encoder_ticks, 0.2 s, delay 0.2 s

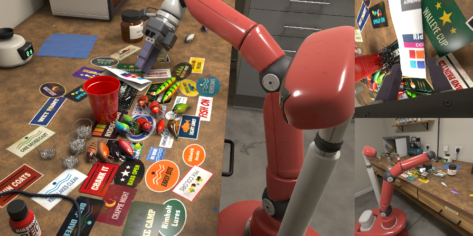R joints 8 12 22 65 40 101 -5, 455 217 937, -16 67 -73, 40 -63 -67, 42. Torso joints 178. Camera -251 627 1401, 63 -47 -62, -59 -81 3
2140,2180,2300,2784,2503,3196,1996,42,178

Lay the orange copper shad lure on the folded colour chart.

2108,2145,2290,2708,2355,3200,1995,42,178
